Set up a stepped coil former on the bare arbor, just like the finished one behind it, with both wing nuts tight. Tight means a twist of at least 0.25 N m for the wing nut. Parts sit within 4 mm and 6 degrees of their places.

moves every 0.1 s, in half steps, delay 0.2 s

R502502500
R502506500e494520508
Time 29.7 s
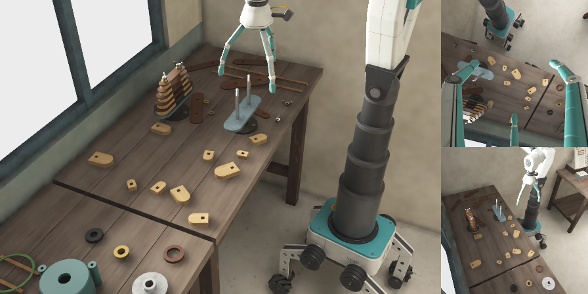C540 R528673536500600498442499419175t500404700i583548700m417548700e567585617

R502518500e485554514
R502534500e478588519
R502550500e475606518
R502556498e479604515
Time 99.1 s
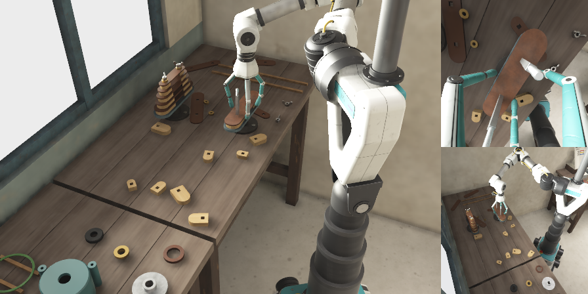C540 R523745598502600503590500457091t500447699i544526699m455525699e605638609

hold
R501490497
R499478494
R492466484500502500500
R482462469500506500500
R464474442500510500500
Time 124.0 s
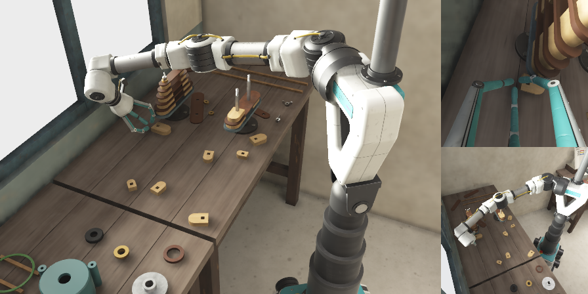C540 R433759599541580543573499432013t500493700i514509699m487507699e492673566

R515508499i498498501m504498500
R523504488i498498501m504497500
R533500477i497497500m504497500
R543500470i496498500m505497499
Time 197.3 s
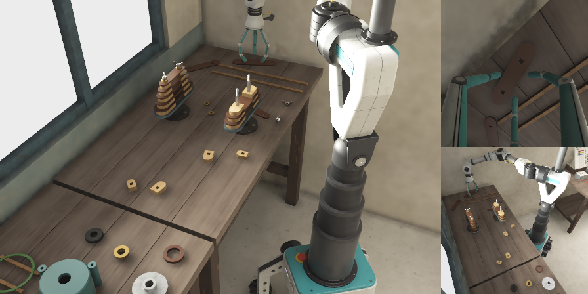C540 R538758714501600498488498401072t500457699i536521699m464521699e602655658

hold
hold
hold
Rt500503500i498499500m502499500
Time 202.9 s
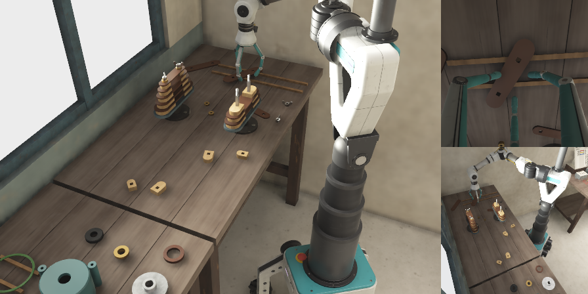C540 R527759683502600499550499414073t500457699i537521699m463521700e607653657

hold
Rt500499500
hold
Rt500500501
Rt500501501
hold
R501500497t500499500i502501500m498501500
R496490500
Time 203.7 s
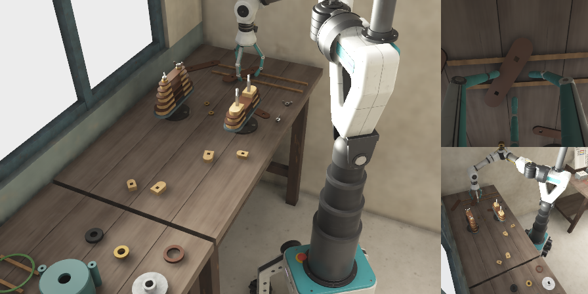C540 R527759683502600499550499414076t500454700i538522699m462522700e607653657

R489482505
R482488509t500500499
R478506509t500501500
R483524506t500501500
R492532502
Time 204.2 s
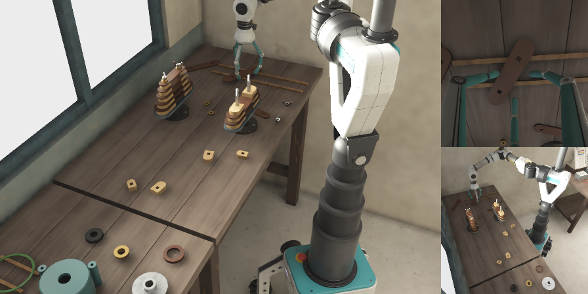C540 R526757684502600499550498414079t500453700i539523699m461523700e605652657

R499524498
hold
hold
Rt500503500i498499500m503499500
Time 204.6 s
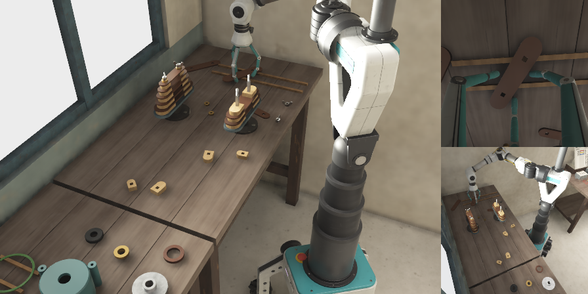C540 R523762685502600499550498414079t500454700i539523699m461523700e601653658

Rt500509500i493496500m507496500
Rt500512500i490494500m510494500
Rt500504499i495497499m505497499
Rt500505499i493496499m507495499
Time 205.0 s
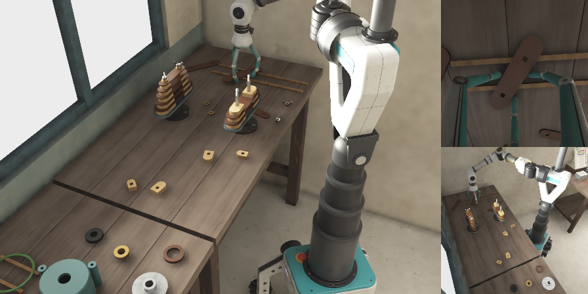C540 R523762685502600499550498414067t500460700i535520700m465520700e601653658

hold
Rt500508499i495496499m505496499
Rt500508499i497496499
Rt500507499i498495499m503496499
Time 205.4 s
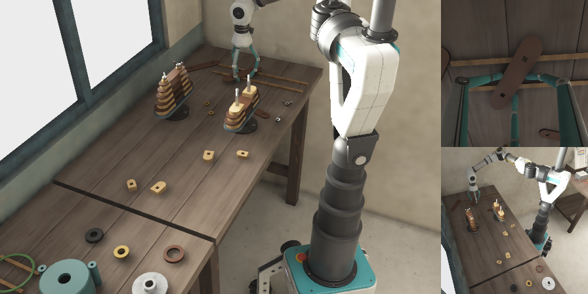C540 R523762685502600499550498414057t500462699i529518699m471518699e601653658

R501492497m502495499
R501484497
R501474497
R501466497e508504498
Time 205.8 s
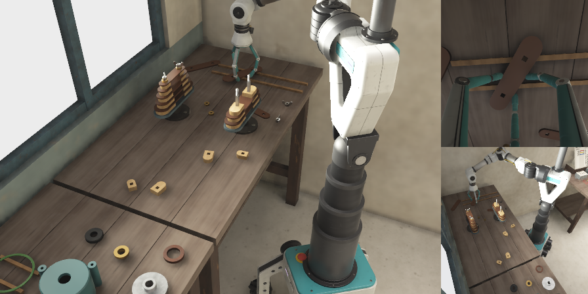C540 R523761685502600499550498414057t500463699i529518699m471518699e602653658

R499458498
R497458499i499495500m501494500
R498470496
hold
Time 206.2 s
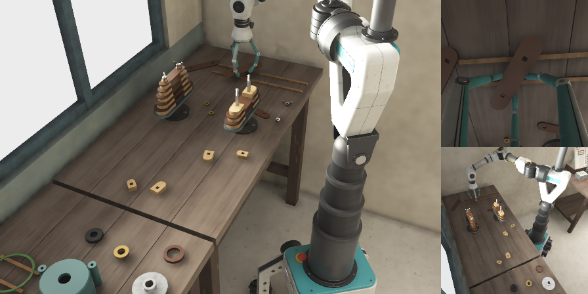C540 R523755685502600499550498414057t500463699i529518699m471518699e604653657

R501496497
hold
hold
R500492491500498500500
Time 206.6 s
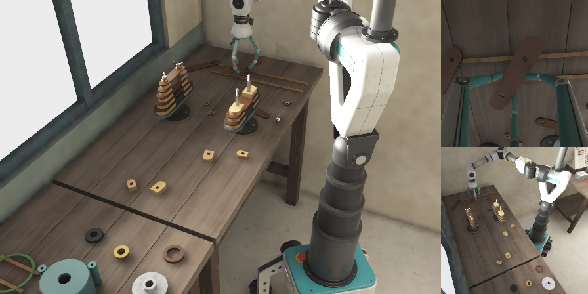C540 R523752685502600499550498414057t500463699i529518699m471517700e604652657

R501478479500496500500
R498452452500490500500
R498428423500482500500e521488494
R495406391502474499500e523486493
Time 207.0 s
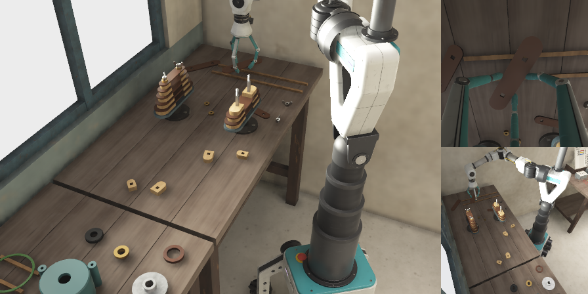C540 R523750683502600499552498414057t500463699i529518699m471517700e605651657

R493394369502470499500e517486494
R493390359499468498500e505486497
R494392356499468498500e494488501
R492400357499466498500e483494506
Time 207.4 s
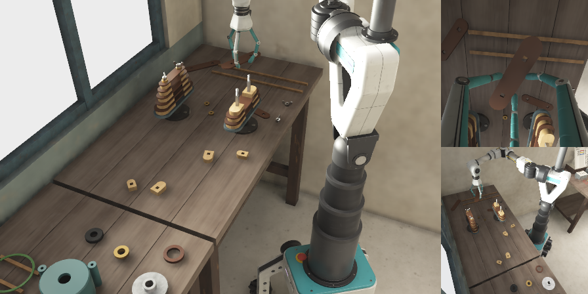C540 R522733664502600501565500424057t500463699i529518699m471517700e610649656

R491412355498466496500e463494511
R492440357498466496500e449500514
R493470359498468496500e438502515
R493488374497470499500e439506512
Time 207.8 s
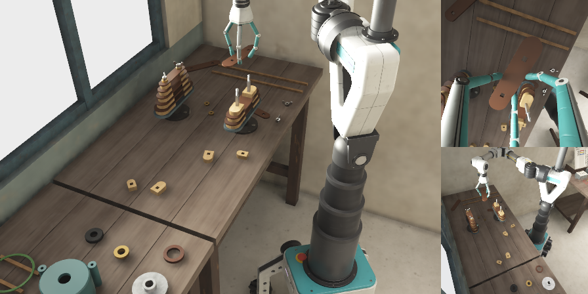C540 R521715638502600502579499439057t500463699i529518699m471517700e608647656

R495496391497474499500
R499500425497482499500
R500502455
R501502479
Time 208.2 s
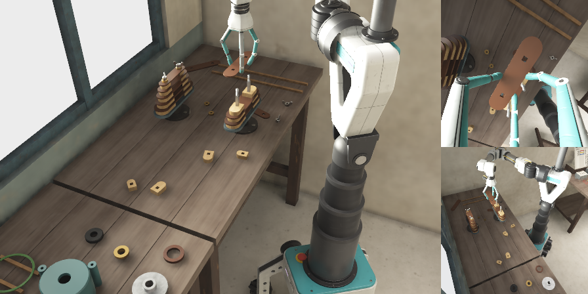C540 R520713617503600502589498454057t500463699i529518699m471517700e597647659

hold
R501500497
hold
R502500499500498500500
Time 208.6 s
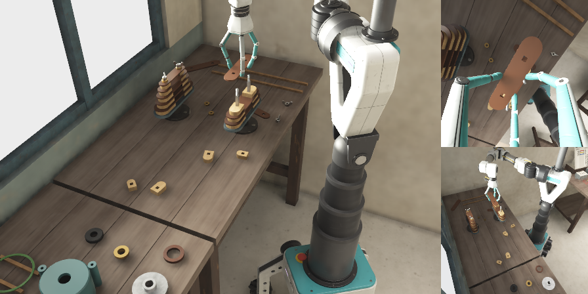C540 R519713613503600501590498456057t500463699i529518699m471517700e593647659

hold
hold
hold
hold
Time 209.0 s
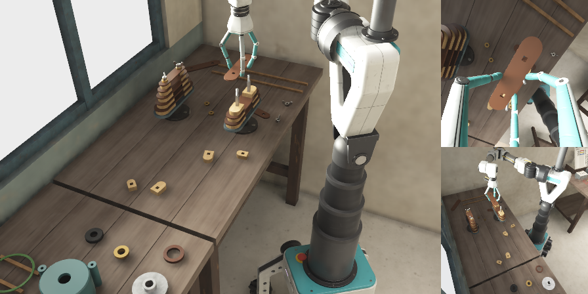C540 R519713613503600501590498457057t500463699i529518699m471517700e593647659

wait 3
R505502491
R505504479
R507508461
R507510443
R509512433499502498500
R511512432
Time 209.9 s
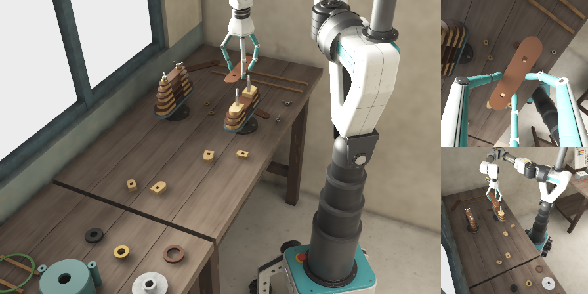C540 R520714609503600501590498457057t500463699i529518699m471517700e592647659

R510510448
R509508464
R506504481
hold
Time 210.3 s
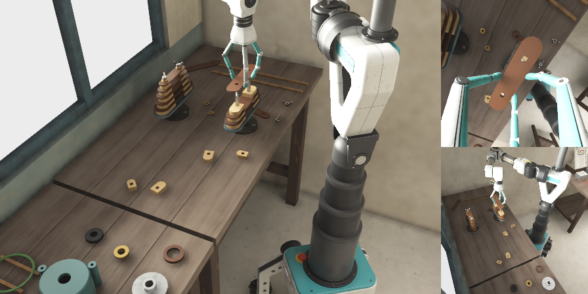C540 R522716599504600501590497456057t500463699i529518699m471517700e583647660

hold
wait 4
R500502496502498499500
R500504496e497508499
R500508496
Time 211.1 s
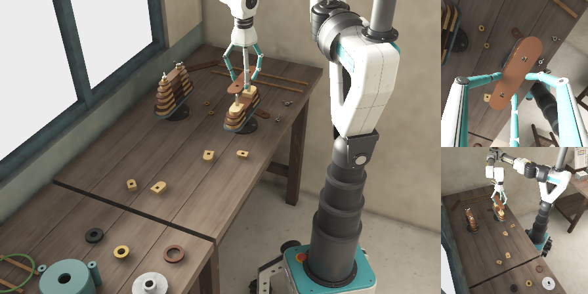C540 R522716597504600501590497456057t500463699i529518699m471517700e582647660

R501514497
R503516496
R503520496
R501522497
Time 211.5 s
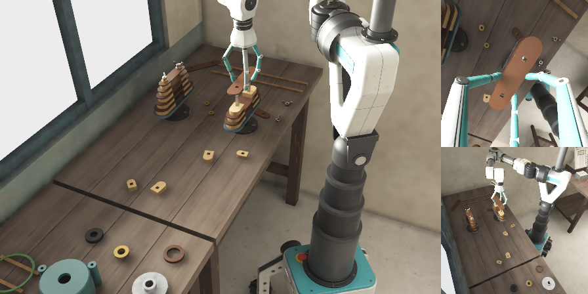C540 R522717597505600501590496456057t500463699i529518699m471517700e581648660

R501528497
R502530499
R504534498
R502544499
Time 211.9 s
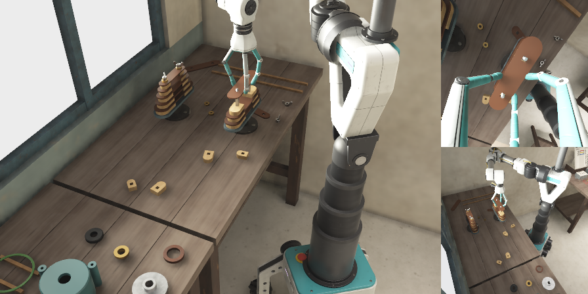C540 R522721597505600501590496457057t500463699i529518699m471517700e580648660

R502556499
R500552500
R502540499
R502522499
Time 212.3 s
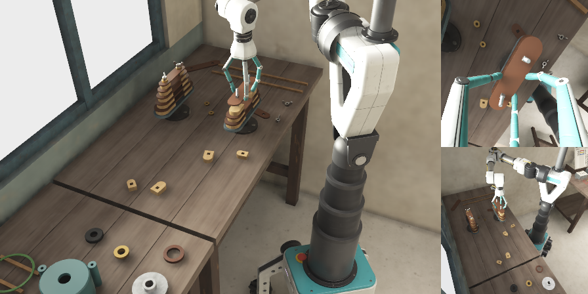C540 R522729597505600501590496457057t500463699i529518699m471517700e580648660

R501512497t500505499i499495499m502496499
Rt500502500i500499500m501499500
Rt500499500i501500500m499500500
Rt500499500i501501500m498500500
